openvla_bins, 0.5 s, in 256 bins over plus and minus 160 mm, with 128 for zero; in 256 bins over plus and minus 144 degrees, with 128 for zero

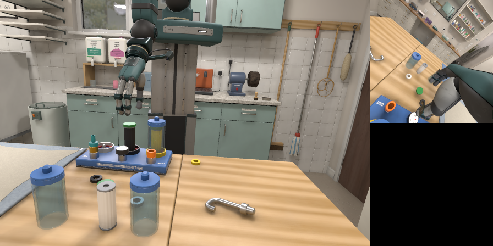R -142 -43 604, -5 97 25, -22 24 -95, 69, tips 15 5 125, 21 89 126, 4 89 125. Base. Camera 325, 5 -96 -26

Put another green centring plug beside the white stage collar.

105 118 197 128 134 129 184 128 128 128 128 128 128 128 128 128 128 128 128
